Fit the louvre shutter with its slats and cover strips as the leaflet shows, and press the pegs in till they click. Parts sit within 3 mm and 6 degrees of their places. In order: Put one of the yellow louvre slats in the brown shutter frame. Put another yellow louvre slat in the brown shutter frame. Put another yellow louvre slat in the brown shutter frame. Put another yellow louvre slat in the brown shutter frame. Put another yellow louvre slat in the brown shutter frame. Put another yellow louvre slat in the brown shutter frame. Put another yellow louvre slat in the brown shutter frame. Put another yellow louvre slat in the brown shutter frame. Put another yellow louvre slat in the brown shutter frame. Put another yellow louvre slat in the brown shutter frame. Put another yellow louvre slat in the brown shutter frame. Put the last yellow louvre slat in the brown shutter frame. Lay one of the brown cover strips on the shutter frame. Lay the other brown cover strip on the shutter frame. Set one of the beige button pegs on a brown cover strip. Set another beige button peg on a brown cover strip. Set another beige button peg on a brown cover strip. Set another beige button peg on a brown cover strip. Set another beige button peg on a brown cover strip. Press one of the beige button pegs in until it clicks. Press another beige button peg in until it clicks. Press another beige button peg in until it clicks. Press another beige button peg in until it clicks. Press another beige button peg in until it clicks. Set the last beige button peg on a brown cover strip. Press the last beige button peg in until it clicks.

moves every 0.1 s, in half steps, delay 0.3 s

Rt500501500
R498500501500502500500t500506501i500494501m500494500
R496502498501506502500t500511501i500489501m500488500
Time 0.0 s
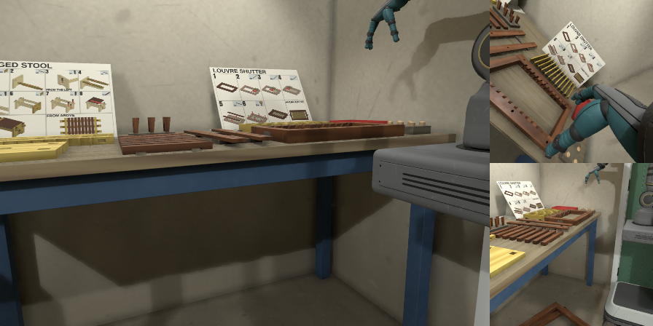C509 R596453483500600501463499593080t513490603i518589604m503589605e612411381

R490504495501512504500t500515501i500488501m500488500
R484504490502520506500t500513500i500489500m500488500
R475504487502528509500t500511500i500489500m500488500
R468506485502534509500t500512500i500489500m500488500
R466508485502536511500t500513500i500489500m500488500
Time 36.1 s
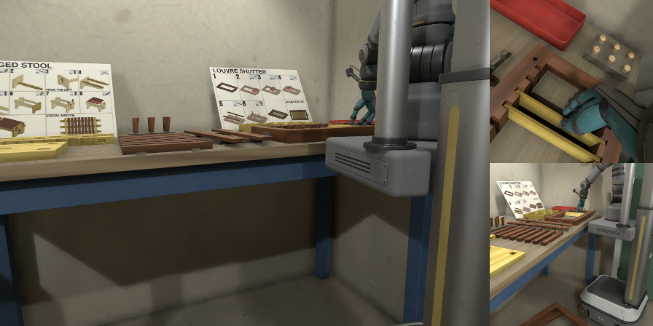C509 R590511513442581508580555524009t512528605i518548605m503550605e600411439

hold
R504494502
R507486505
R512474508
R513462515
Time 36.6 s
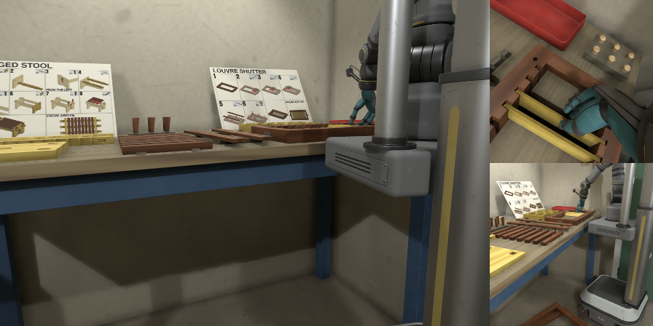C509 R590511513442581508580555524013t512527605i518552605m503553606e599411439

R503454534500498497500
R489452557500498494500
R466466580505498485500
R451482596509498477500
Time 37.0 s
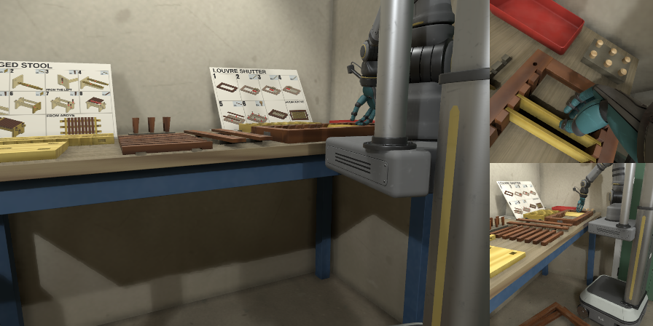C509 R592507514442581508580555524013t512527605i518552605m503553606e598411437

R439492603514498467500e552532603
R436496606514498464500
R434496604515498463500
R436498603515498463500
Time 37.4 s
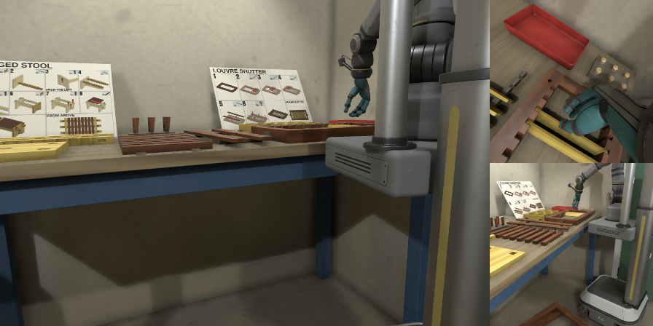C509 R588501526448585509584548526013t512526605i518552605m503553606e604412444

R437500602515498463500
R437502602515498463500
R437504602515498463500
R441512596517498464500
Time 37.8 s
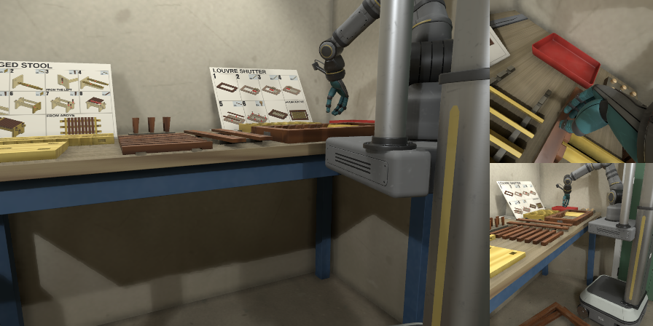C509 R578501544467593515591527530013t512526605i518552605m503553606e607420464

R457530569512498474500
R475548538508498485500
R491552514e484534522
R497544503e496522514
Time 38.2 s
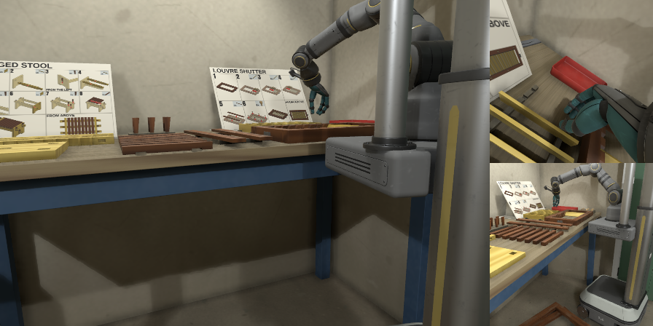C509 R568501562488597522595504532013t512526605i518552605m503553606e595434480

R500530500e501514510
R500518500
R500508500500500500500
hold
